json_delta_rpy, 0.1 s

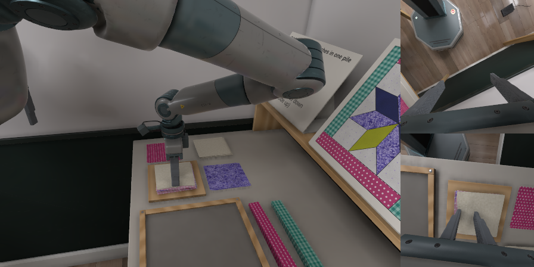R 423 -261 37, 0 0 -100, 96 29 0, 36. L 443 277 193, 0 0 -100, 0 100 0, 128. Base. Camera -222 -438 598, 85 13 -51, 15 -99 1

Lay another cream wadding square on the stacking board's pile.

{"right": {"position": {"x": -0.8, "y": 0.7, "z": -0.8}, "grip": 0.25}}
